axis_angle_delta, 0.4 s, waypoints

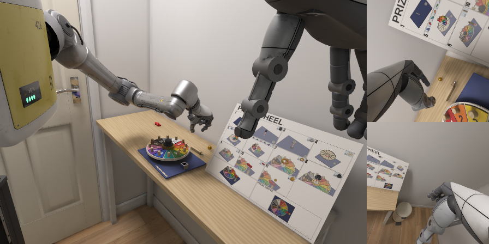R 515 -333 438, 0 0 -100, 100 0 0, 104, tips 9 -10 133, 25 112 135, 7 113 135, -11 113 131. L 586 344 123, -11 42 -90, -97 -23 1, 18, tips 15 -26 134, 16 -74 135, 7 -47 80, -11 -44 71. Base. Camera 359 -525 519, 17 91 -38, 99 -16 5

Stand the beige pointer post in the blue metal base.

right position: 0.0 -0.1 0.0; rotation: 0.83 -0.54 0.12 0.1
left position: 1.9 -0.3 -5.4; rotation: 0.46 0.14 0.88 17.9; gripper: 1.6; thumb: 0.0 -0.2 0.0; index: 0.0 0.1 0.1; middle: 0.0 0.0 0.1; ring: 0.0 0.0 0.1
base: 0.0 0.0 0.0
